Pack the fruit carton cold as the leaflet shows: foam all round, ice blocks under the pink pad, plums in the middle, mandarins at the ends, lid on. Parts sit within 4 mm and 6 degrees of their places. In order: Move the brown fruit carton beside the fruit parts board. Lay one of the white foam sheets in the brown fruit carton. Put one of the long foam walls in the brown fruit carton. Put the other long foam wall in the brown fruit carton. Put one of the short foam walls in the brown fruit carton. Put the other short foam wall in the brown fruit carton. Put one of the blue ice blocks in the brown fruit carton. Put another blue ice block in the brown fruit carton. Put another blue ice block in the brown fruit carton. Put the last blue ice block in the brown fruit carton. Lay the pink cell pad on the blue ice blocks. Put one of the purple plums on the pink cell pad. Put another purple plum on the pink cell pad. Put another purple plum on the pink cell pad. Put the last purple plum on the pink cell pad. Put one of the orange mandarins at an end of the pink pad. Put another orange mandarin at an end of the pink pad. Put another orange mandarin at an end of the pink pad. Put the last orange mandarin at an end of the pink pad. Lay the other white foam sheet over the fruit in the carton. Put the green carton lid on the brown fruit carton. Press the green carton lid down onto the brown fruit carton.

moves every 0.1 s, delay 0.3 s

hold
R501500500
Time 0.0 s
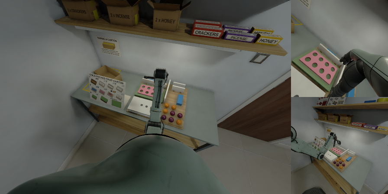C552 R526655401499600499525501597115t519487648i527625649m505626650r484626645e512649302 E514553

hold
B500500502
R501499500
R502499500 B500500503
R503500499500501500500 B500500504
R503500499 B500500505
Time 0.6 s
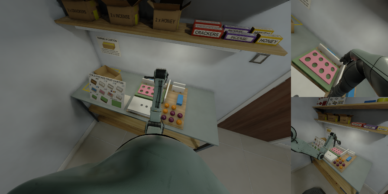C552 R527655401499600499525501597115t519487648i527625649m505626650r484626645e512649302 E514553

R504500499 B500500506
R505500499500501500500 B500500506
R506500499 B500500507
R508500499500501500500 B500500507
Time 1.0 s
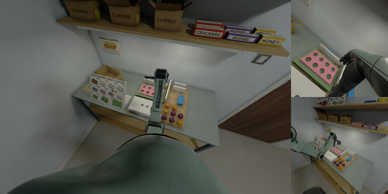C552 R528655401499600499526501597115t519487648i527625649m505626650r484626645e512649302 E514553

R509500499500501500500 B500500508
R509500498500502500500 B500500509
R509500498 B500500510
R510500498500502500500 B500500510
